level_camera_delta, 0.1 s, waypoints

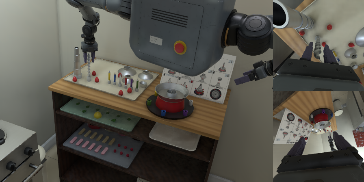R 542 551 1178, -58 64 50, -65 0 -76, 94. L -251 711 1635, -4 100 8, 92 0 39, 38. Base. Camera 861, 4 49 87, 100 -7 0

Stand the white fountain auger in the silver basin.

R501501500499501501500 L500502500499501500500 B500500500
